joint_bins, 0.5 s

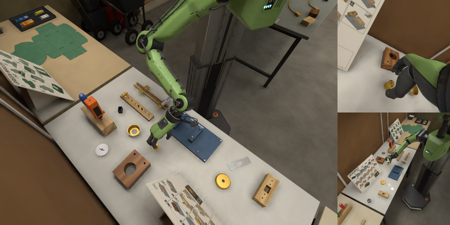R joints -27 46 109 -82 100, 297 -478 94, 2 -6 -100, 19 -98 6, 54, tips 15 12 124, 24 81 125, 6 81 125, -10 40 66. Torso joints 900. Base. Camera 597 -556 806, -51 19 -84, 34 94 1

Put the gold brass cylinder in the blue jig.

125 131 113 141 137 143 128 128 128 128 128 128 128 128 128 128 128 128 128 128 128 128
